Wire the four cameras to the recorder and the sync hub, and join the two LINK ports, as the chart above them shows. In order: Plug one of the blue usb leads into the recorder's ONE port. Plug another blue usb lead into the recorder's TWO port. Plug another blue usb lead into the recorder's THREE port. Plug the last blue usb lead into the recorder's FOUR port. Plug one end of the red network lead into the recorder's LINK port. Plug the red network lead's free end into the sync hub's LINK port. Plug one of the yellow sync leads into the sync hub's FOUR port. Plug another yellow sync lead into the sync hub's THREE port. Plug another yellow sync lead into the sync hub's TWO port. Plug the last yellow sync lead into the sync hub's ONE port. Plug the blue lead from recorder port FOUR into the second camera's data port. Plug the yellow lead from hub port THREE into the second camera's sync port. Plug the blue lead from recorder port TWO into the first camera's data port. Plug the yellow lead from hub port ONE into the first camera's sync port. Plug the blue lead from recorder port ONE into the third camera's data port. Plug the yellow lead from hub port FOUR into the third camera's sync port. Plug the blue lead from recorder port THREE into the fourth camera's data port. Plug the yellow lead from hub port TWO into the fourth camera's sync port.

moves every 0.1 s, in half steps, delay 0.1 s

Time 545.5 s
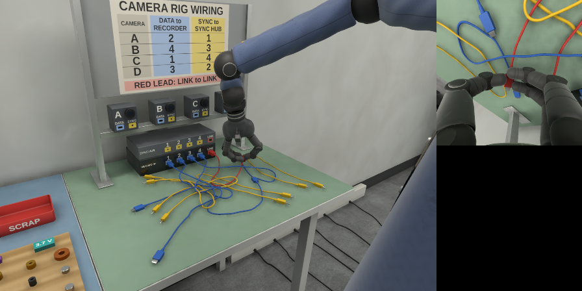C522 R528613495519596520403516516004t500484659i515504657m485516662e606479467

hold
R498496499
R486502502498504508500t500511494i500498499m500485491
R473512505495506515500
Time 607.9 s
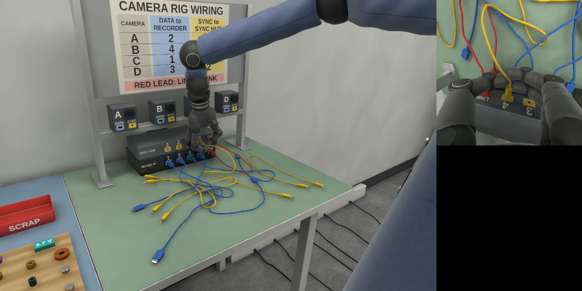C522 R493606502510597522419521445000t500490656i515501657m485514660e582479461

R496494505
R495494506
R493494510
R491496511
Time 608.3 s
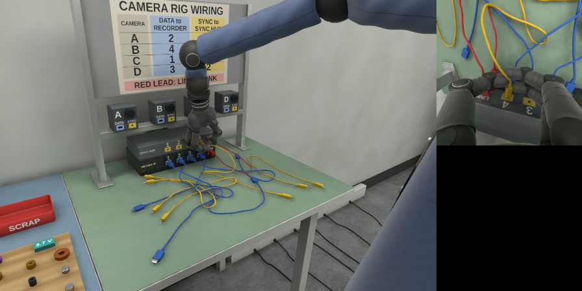C522 R493606503510597523419521445000t500490656i515501657m485514660e581479461

R490494513
R489494515
R489494515
hold
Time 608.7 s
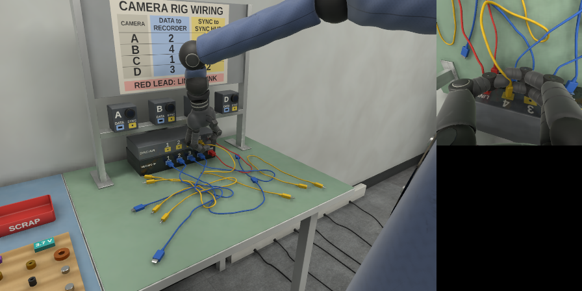C522 R493606504510597523419521445000t500490656i515500656m485514660e580480461

hold
R495492502
R499492497
R500492496
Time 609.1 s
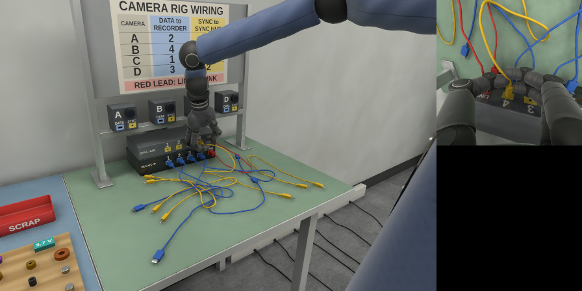C522 R493606504510597523419521445000t500490656i515500656m485514661e580480461

hold
hold
Rt500510494i500495498m500486493
Rt500501498i500505501m500494496
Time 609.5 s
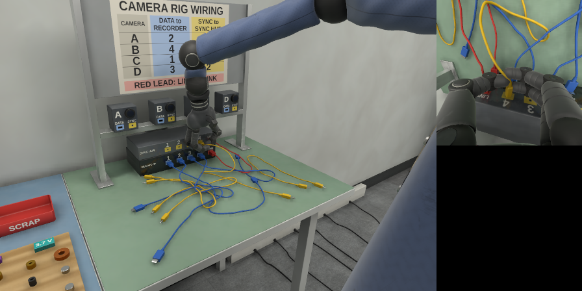C522 R493606504510597523419521445000t500490656i515500656m485514661e581479461

Rt500491501i500512502m500503498
Rt500488502i500519503m500507499
Rt500488502i500520503m500507499
Rt500492502i500513502
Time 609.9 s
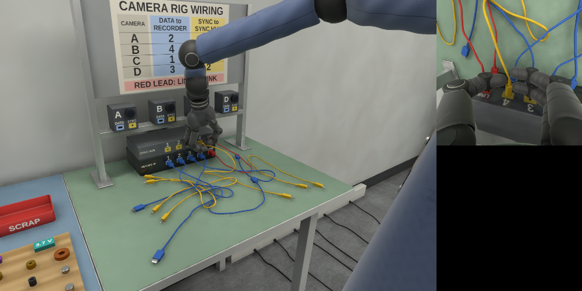C522 R493606504510597523419521445013t500481658i515514659m485519660e581479461

Rt500498501i500505501m500502501
Ri500499500
Ri500499500m500499500
Ri500499500
R499496497t500501500
R500492496
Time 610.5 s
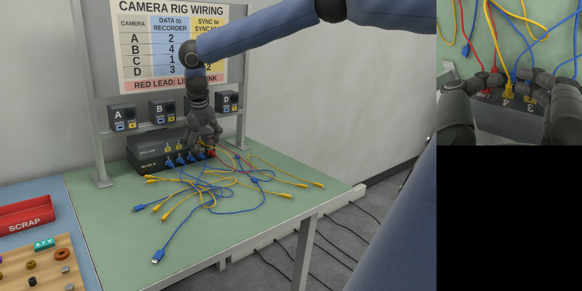C522 R493606504510597523419521446021t500477659i515521660m485521660e581479461

R500490496
R502490496
R502492496
hold
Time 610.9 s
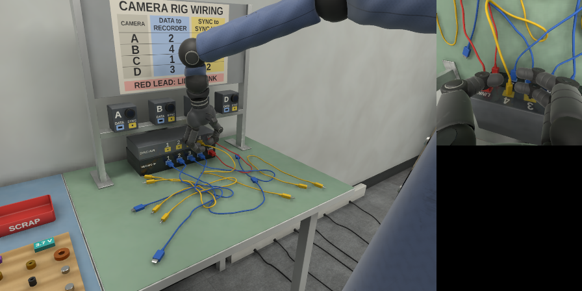C522 R493604503510597523419521445021t500478659i515521660m485521660e581478461

hold
hold
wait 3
R507484484
R514470469500498500500
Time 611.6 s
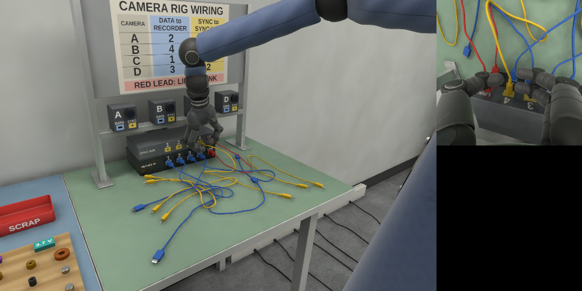C522 R493604503510597523419521445021t500478659i515521660m485521660e581478461

R514462451497490501500
R508462435496480505500
R489468423492466507500e535478505
R476478423490458507500e523482502
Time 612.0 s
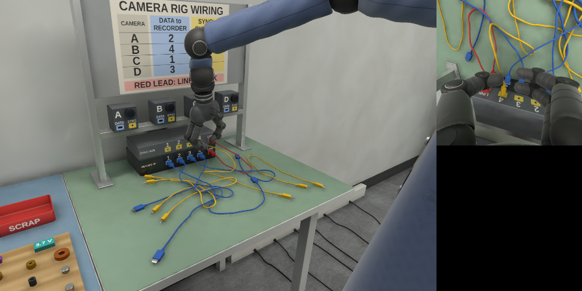C522 R494596490503598521427517433020t500478659i515521660m485521660e591471463

R478488448492470503500
R489496480
hold
hold
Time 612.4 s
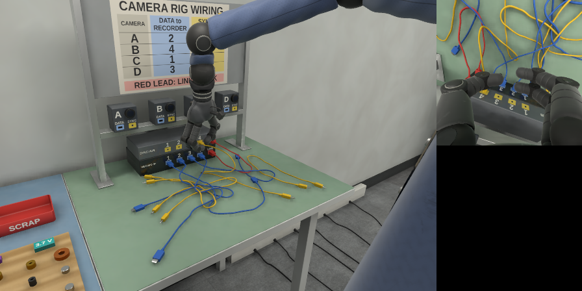C522 R491595483500598518437514424020t500478659i515521660m485521660e592470463

hold
hold
R474496466494474504500t500491500i500508500m500509500
R448496436488446508500t500484503i500517505m500517505
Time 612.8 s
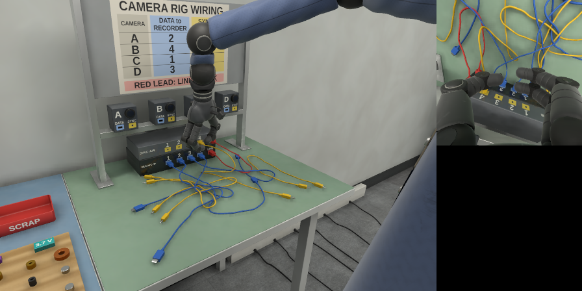C522 R489595481497599516442511419024t500476659i515522660m485522660e592470463

R434500428483434508500t500482511i500524518m500524518
R431504431480432504500t500477516i500521515m500521515e464508492
R428508436481434502500t500472513i500521509m500521509e440508486
R425510439482434501500t500470507i500522503m500522503e421514479
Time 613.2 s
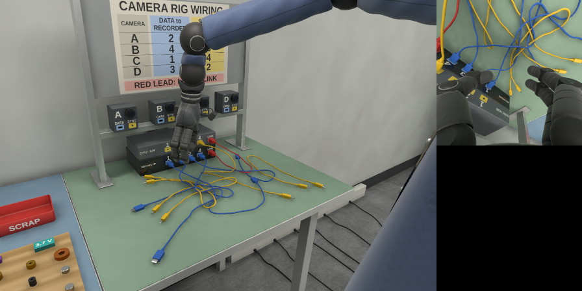C522 R475596466490600499488498401080t500447675i515550677m485550676e584471461

R423514443483438499500t500472502i500525502m500530502e410514472
R422516444484442497500t500477501i500528501m500526502e394516462
R426518451486452496500t500484501i500523500m500519501e392518457
R432522456490464498500m500511500e401522457
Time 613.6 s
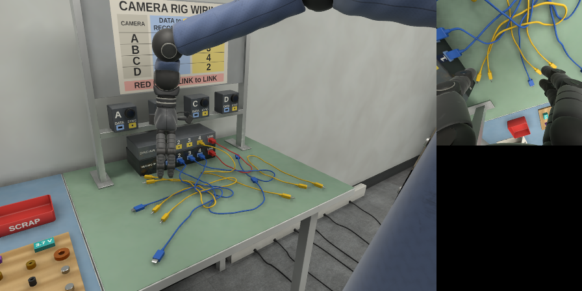C522 R460600456495599485526487404141t500417678i515580679m485581679e568472456

R446526464494478499500t500496500i500507499m500507499
R461526474498490499500t500495499
R480516486i500501500
R492502494t500498499
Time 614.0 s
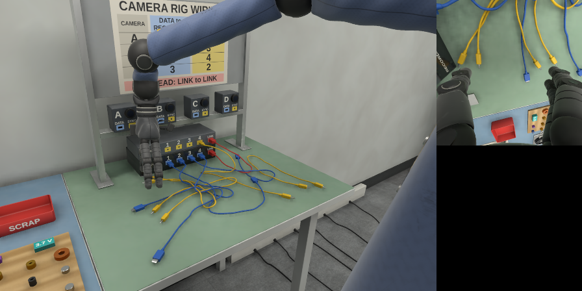C522 R450606449500598480540482410152t500408677i515591678m485590678e551477447

hold
hold
hold
R506512501
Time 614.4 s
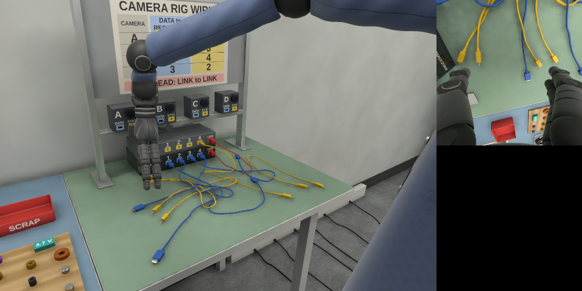C522 R449606449499598481539482410152t500408677i515591678m485590678e551477447

R510526502
R508532502
R503528499
R501522498
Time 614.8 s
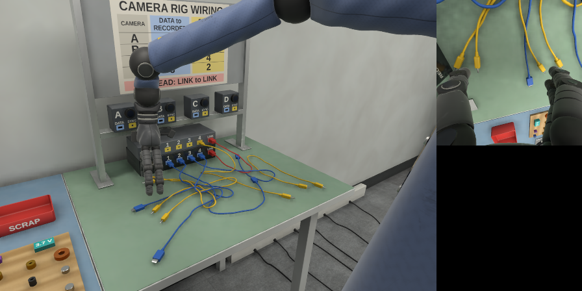C522 R451612450499598480539482410152t500408677i515591678m485590678e551481448

R502516496
R512508492
R524500491
R527496484
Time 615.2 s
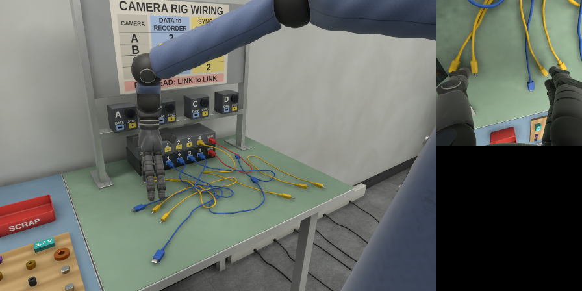C522 R453615449499598481539483410152t500408677i515591678m485590678e553482450

R523498473
R520498470500498500500
R520496470
R521496472
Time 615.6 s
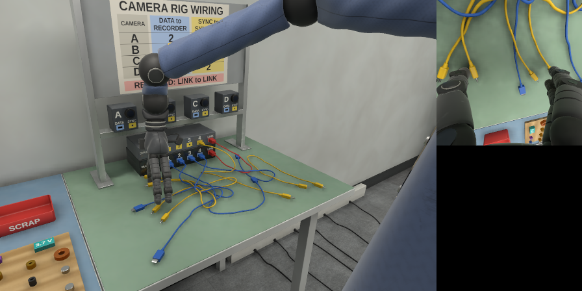C522 R458615445499598481540483410152t500408677i515591678m485590678e557482452

R521496474e513496506
R510488483
R501478494
R498480499
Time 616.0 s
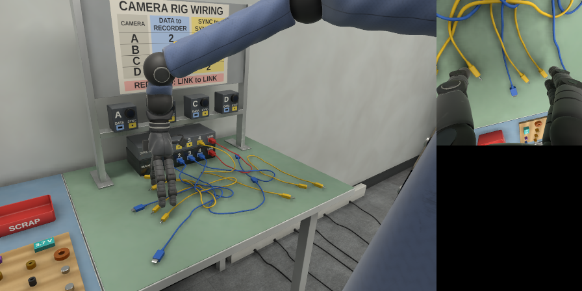C522 R461612441499598481540483410152t500408677i515591678m485590678e561479453

hold
hold
hold
R499498497
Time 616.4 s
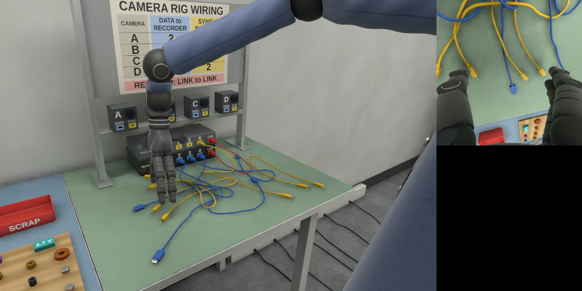C522 R461612441499598481540483410152t500408677i515591678m485590678e561479453

hold
hold
R495482506502496501500t500503500i500497500m500497500
R490468517503490503500t500512500i500488500m500489500
